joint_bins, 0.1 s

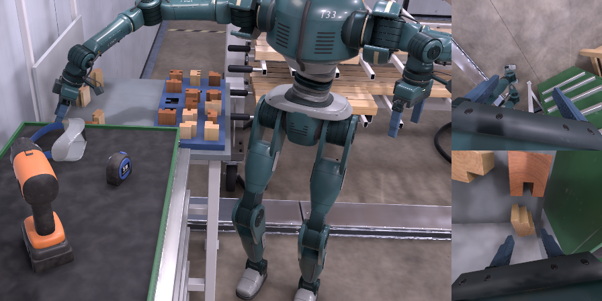R joints 76 75 -93 67 -106 56 -130, 483 -655 86, 27 -32 -91, 77 64 0, 54. L joints 109 88 -96 133 -81 99 -64, 300 340 233, 0 0 -100, 94 -34 0, 110. Torso joints 459. Base. Camera 1537 371 825, -79 -34 -52, -42 91 4

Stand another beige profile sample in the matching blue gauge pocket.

125 126 128 124 130 124 126 125 128 128 128 128 128 128 128 255 128 128 128 128
